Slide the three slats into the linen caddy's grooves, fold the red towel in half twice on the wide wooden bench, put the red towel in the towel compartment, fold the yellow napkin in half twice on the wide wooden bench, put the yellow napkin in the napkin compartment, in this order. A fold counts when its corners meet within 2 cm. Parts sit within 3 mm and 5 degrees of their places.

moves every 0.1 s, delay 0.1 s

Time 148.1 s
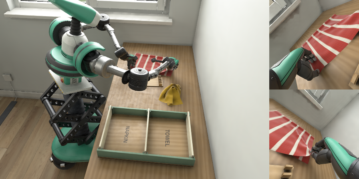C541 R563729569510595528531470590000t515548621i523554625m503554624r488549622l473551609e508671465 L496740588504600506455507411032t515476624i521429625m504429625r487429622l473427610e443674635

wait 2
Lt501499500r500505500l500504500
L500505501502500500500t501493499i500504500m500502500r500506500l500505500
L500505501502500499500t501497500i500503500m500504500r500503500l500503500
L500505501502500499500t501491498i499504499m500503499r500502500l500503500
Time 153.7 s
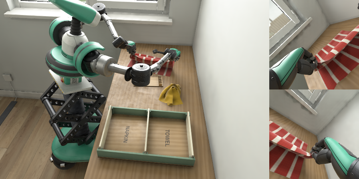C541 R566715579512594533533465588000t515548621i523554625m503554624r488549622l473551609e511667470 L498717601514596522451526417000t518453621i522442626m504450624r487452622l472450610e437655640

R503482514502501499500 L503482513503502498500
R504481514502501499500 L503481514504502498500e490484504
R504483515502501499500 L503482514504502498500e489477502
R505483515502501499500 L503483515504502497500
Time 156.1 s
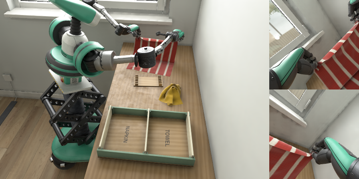C541 R576698613520588544537452580000t515548621i523554625m503554624r488549622l473551609e518661499 L507701633528588539449548429000t518453621i522442626m504450624r487452622l472451610e419644651

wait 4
R500498501 L500498501
R501496501 L500497502
R501492503 L500493503
R501489504 L500490503
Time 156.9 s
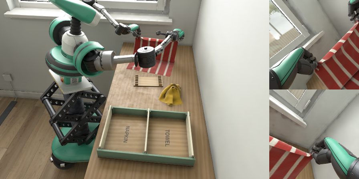C541 R576696614520588544537452580000t515548621i523554625m503554624r488549622l473551609e518661500 L507699634528588538449548429000t518453621i522442626m504450624r487452622l472451610e418643651

R501486505 L501488504
R501484505500500500500 L501486505
R501484506 L501485505
R501485506 L501486506
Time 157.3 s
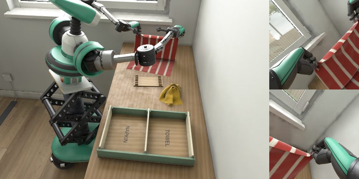C541 R577690616520588544537452580000t515548621i523554625m503554624r488549622l473551609e518659502 L507694636528588538449548429000t518453621i522442626m504450624r487452622l472451610e416642652

R502487508 L502488509501500499500
R503490511 L503491511502500499500e495495500
R504498513501500499500 L504497513502500498500
R504505514e500502515 L504503513502500498500
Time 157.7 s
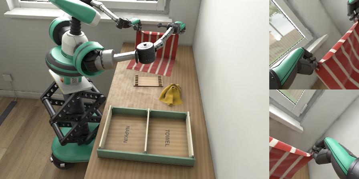C541 R578686621520587544536451579000t515548621i523554625m503554624r488549622l473551609e518659508 L509690640530587540449550430000t518453621i522442626m504450624r487452622l472451610e414641652

R503509512 L504508510502500498500
R502512508 L502512507502500499500
R501513503501500500500 L501512502m501509495
R500511499 L500511499
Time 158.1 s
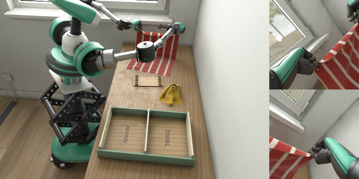C541 R579692625520587545536451579000t515548621i523554625m503554624r488549622l473551609e518662512 L510695644531585542450552431000t518453621i522442626m504450624r487452622l472451610e415643653

R500508498 L499509498
R500505499 L499505499
L499502500
hold
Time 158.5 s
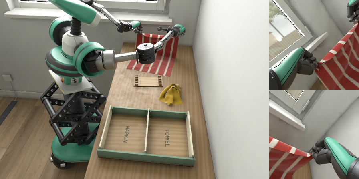C541 R579694624520587545536450579000t515548621i523554625m503554624r488549622l473551609e518663511 L510698643531585542450552431000t518453621i522442626m504450624r487452622l472451610e415645653

hold
hold
hold
hold
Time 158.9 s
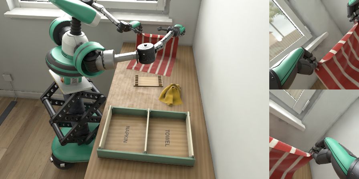C541 R579694624520587545536450579000t515548621i523554625m503554624r488549622l473551609e518663511 L510698643531585542450552431000t518453621i522442626m504450624r487452622l472451610e415645653

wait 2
R500499499
R499499497 L499499498
R498499495 L498499496
R496499490 L497498491499500500500
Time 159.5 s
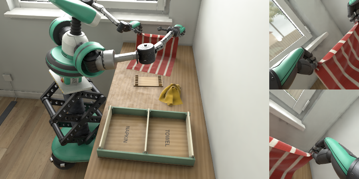C541 R578694623520587545536450579000t515548621i523554625m503554624r488549622l473551609e518662510 L510697643531585542450552431000t518453621i522442626m504450624r487452622l472451610e416644653

R495499486499500500500 L496498487498500501500e503495496
R495499482 L495499484498500502500
R494499480499500501500 L494499482498500502500
R494503479 L494502481498499502500
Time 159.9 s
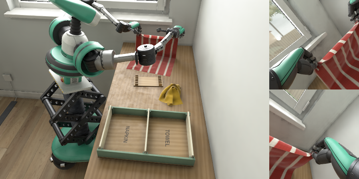C541 R576694615520588544537452580000t515548621i523554625m503554624r488549622l473551609e518660502 L507697635529587539449549429000t518453621i522442626m504450624r487452622l472451610e417643652

R494502479499499501500 L495503483498499502500
R494505479 L495505483498499502500
R494507480498498501500 L494506482497499502500
R494508481 L495507482497499501500e509500493
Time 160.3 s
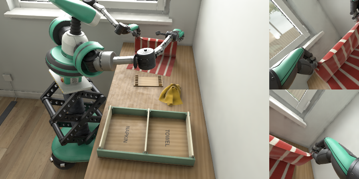C541 R574697606518589542535454581000t515548621i523554625m503554624r488549622l473551609e517661493 L505700627526589536449545426000t518453621i522442626m504450624r487452622l472451610e421644650

R494509481498498501500e497501483 L495507482498498502500
R494510481 L496508482498498502500
R495509482499498501500 L496509482497498502500
R494511483498498501500 L495511483496498502500
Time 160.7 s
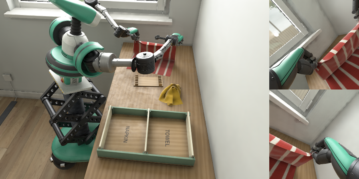C541 R571701598516590541534456583000t515548621i523554625m503554624r488549622l473551609e516663485 L503704619522591534450540423000t518453621i522442626m504450624r487452622l472451610e426645646

R494512484498498501500 L495512485497498502500
R495513484498498501500 L496513486497498502500
R496514485498498501500 L497514487496498502500
R496515486498498501500 L496514487496498502500
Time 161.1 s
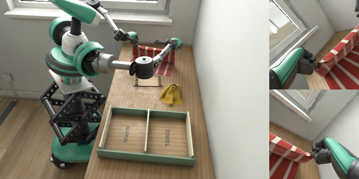C541 R569707591514591539532458585000t515548621i523554625m503554624r488549622l473551609e514666479 L501710613519594529452535420000t518453621i522442626m504450624r487452622l472451610e430648644

R496516487498498501500 L495514488497498502500e508505494
R496516488498498500500 L496515488497498503500
R496516488498498500500 L497515489496497502500
R496517487498498501500 L497516489496497502500
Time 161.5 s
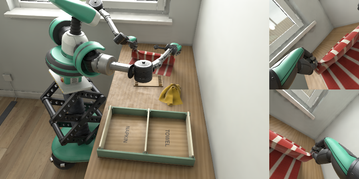C541 R567715586513592537530461587000t515548621i523554625m503554624r488549622l473551609e513668475 L500717608515596525454529416000t518453621i522442626m504450624r487452622l472451610e434651641

R497517487498498501500 L497515489496498502500
R497517488498498501500 L497515489497498502500
R496517489498497501500 L496515489497498502500
R497516489 L496514490497498502500
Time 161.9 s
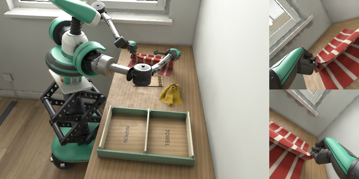C541 R566721581511593534528464589000t515548621i523554625m503554624r488549622l473551609e512671472 L499723604512597521455524414000t518453621i522442626m504450624r487452622l472451610e437656639

R497513491499499501500 L497511491497498502500e506505495
R497508494499499500500e499500498 L498507493
R499505496499499500500 L499504497499499501500
R500499499
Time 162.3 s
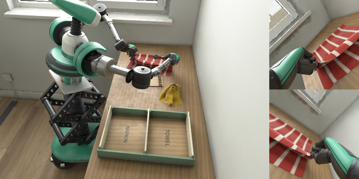C541 R566725578510594534526465590000t515548621i523554625m503554624r488549622l473551609e511672471 L498726601510598519457521412000t518452621i522442626m504450624r487452622l472451610e439657637

L498502499
R500500500
hold
hold
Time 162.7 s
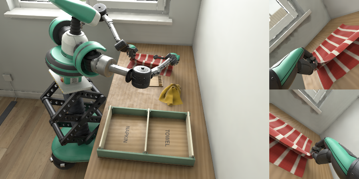C541 R565726578510594533526465590000t515548621i523554625m503554624r488549622l473551609e511672471 L498727600509598518457520412000t518452621i522442626m504450624r487452622l472451610e439657637

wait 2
R499501499 L500501500499500500500
R499502499 L499502499
R498505497 L498504497498500501500
R497507496 L497506496497499502500
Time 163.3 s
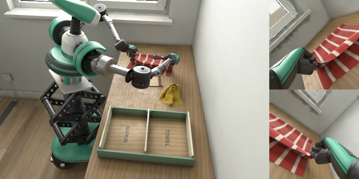C541 R565727577510594533526465590000t515548621i523554625m503554624r488549622l473551609e511673470 L497727600509598517457519412000t518452621i522442626m504450624r487452622l472451610e439658638

R496509495 L496508496496499502500
R496509495 L496509495495499502500
R495510495 L496509495495499502500
R495510495 L496509495495499502500
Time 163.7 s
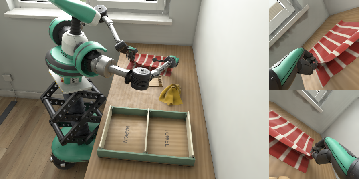C541 R563731575510594533526465590000t515548621i523554625m503554624r488549622l473551609e510674469 L496731598506599511458512410000t518452621i522442626m504450624r487452622l472451610e439661638

R496510494 L496509495495500503500
R496510494 L496509495495500503500
R495509495 L496508496496499502500
R495508496 L496507497496499501500
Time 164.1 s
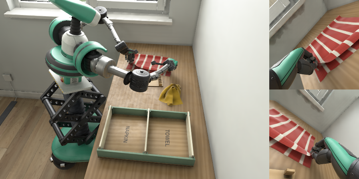C541 R561736573510594533526465590000t515548621i523554625m503554624r488549622l473551609e509676467 L494736595502600503458503409000t518452621i522442626m504450624r487452622l472451610e439664639

R497505497 L498505498497500501500
R498503497 L499503499
L499501499
hold
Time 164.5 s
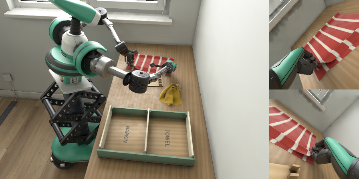C541 R560737571510594533526465590000t515548621i523554625m503554624r488549622l473551609e508676466 L493737594501600500458501409000t518452621i522442626m504450624r487452622l472451610e438665640

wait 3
R500500500
Rt505526485i496480491m501491496r500501500l500501500 Lt502473484i498525489m501508496l500499500
R499499498t503513494i497489495m501496498r500504500l499504500 L499500499t500486493i498516493m500502498r500496500l499495500
R499499497t501494502i498501499m501503500r500508500l500507500 L499500498t498505502i499504498m500494501r500489501l499488501
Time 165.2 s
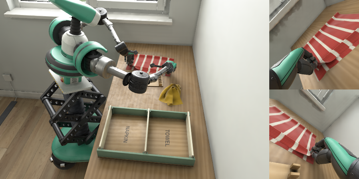C541 R560737571510594533526465590000t515548621i523555625m504555625r488551622l472553609e508676465 L493737594501600500458501409000t518452621i521441626m504449624r487450622l472448610e439665640

R499498497t500483503i499508500m501508500r500512500l500510500 L499499497t497516503i501496499m500488501r500486500l499486500
R499498498t501484504i498505500m500505501r500508500l499508500 L499498498t497515504i500500499m500491502r500492500l500494500
R499498498t501480503i498509500m500509501r500509500l500507500 L499499498t497520503i500494499m500489501r500492499l501493499
R499498497t500493501i499504500m500503500r500504500l500505500 L499499498t499507501i500497500m500497500r500497500l501497499
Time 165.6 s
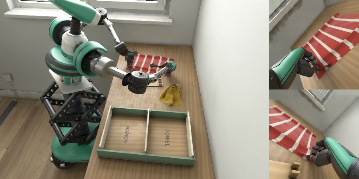C541 R560737570510594533526465590014t515532625i521561625m504562625r488561622l472562609e507676465 L493737593501600500458501409014t515468625i521439625m504438626r487439622l472438610e439665639

R500498497t500493500i500508500m500507500r500508500l500509500 L499499498t500507500i500492500m500493500r500492500l501492500
R500497497t499500500i501502500m500502500r500503500l500505500 L499497498t501500499i500497500m500499499r500497500l500496500
R499495497t500494500i500507500m500507500r500508500l500508500 L499495499500501500500t501506500i500493500m500493500r500493500l500492500
R499491497500501500500t500497500i500503500m500503500r500503500l501503500 L500490500500502500500t500502500i500497500m500498500r500497500l500497500
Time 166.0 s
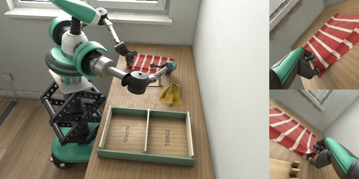C541 R560736569510594533526465590026t515526625i521568625m504567625r488568622l472570609e506675463 L493736592501600500458501409025t515473624i521433625m504433625r487433622l472430609e439665639

R499486497499502500500t500492500i500508500m500508500r500508500l501508500 L500484500500504500500t500507500i500493500m500493500r500493500l500493500
R498483498499504501500t500493500i500506500m500507500r500506500l500507500 L500481501500507500500t500503500i500497500m500497500r500497500l500497500
R498482500498507501500 L500482504500509500500t500505500i500495500m500495500r500495500l500495500
R499483501498509501500 L501483506500510500500
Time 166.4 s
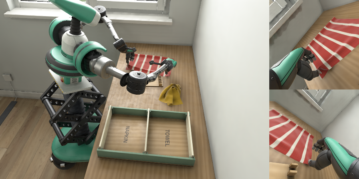C541 R559728568511595530534467588043t515518625i521576625m504576625r488576622l472579609e505673461 L493728593501600500448501415038t515480624i521426625m504426625r487426622l472424609e436661642

R500483502498510501500r500501500 L502483506500511500500t500503500i500497500m500497500r500497500
R500484502498509501500 L502484505500510500500t500502500m500498500l500498500
R500484502499508500500 L501486504500509500500e490489508
R500487501499507500500e500494500 L501488504500507500500
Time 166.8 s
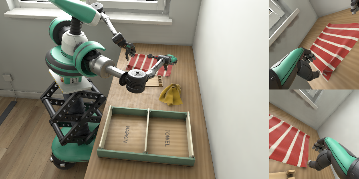C541 R559722568514595527545470584044t515517625i521576625m504577625r488577622l472579609e505671460 L493722596501600500436501423043t515482624i521424625m504424625r487424622l472421609e431657646

R500492501499505501500 L500492503500504500500
R500493501500503500500 L500495501500502500500
L499500501
hold
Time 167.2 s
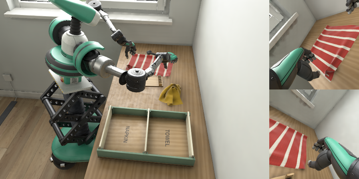C541 R560720568515595526549470582044t515517625i521576625m504577625r488577622l472579609e505669461 L493720596501600500434501425043t515482624i521424625m504424625r487424622l472421609e430655647

hold
hold
L500504499501500499500
L500508497502500498500
